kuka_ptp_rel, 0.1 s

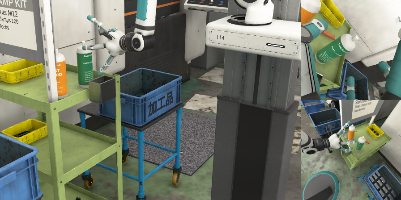R joints 73 50 124 25 -73 88, 140 -603 1095, -12 -97 -21, -99 12 0, 126, tips 0 -74 147, 113 -36 129, 41 56 147, -41 56 147, -113 -36 129. Torso joints 884. Camera 1400 523 1523, -76 -53 -37, -57 82 0

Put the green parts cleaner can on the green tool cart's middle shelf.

PTP_REL {A1 -0.06, A2 0.84, A3 -0.77, A4 0.84, A5 -0.73, A6 -0.04}
GRIP(121.0)
SET_thumb({thumb_x 0.0, thumb_y 1.2, thumb_z 0.0})
SET_middle({middle_x -1.2, middle_y -1.0, middle_z 0.0})
SET_ring({ring_x 1.2, ring_y -1.0, ring_z 0.0})
